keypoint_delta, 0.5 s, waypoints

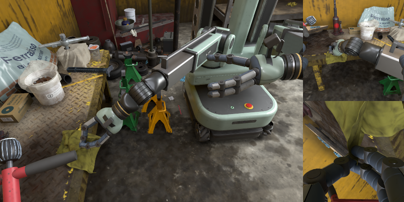R -240 492 341, -77 50 -39, 63 65 -42, 0, tips 0 -3 146, 12 5 148, -12 -1 146. L 147 265 388, -96 18 20, 20 0 98, 126, tips 0 75 145, 12 -74 147, -12 -74 147. Camera 1024, -3 68 73, 100 4 0

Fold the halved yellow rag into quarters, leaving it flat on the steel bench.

R479517479504526531511529526t500514493i500487494m500492496 L500500501
